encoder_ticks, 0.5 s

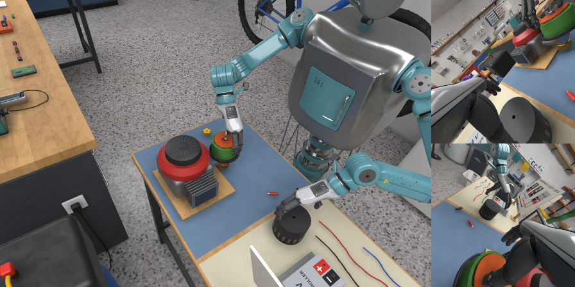R joints 60 17 -39 90 63 -86 -23, 526 -49 176, 0 0 -100, 33 94 0, 76, tips 18 1 124, 21 93 126, 4 93 126. L joints 34 55 -34 120 42 -63 29, 499 249 121, 11 -4 -99, -94 31 -12, 96, tips 15 21 118, 21 -115 119, 4 -116 120. Torso joints 309. Base. Camera 965 438 846, -42 -55 -72, -82 57 4
2730,2242,1601,3068,2770,1065,1789,76,18,1,124,21,93,126,4,93,126,2436,2676,1658,3410,2524,1329,2377,96,15,21,118,21,-115,119,4,-116,120,309,0,0,2048

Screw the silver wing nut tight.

2758,2261,1615,3000,2885,1013,1590,60,16,0,124,22,74,126,4,72,125,2436,2676,1658,3410,2524,1329,2377,96,15,21,118,21,-115,120,4,-116,121,309,0,0,2048
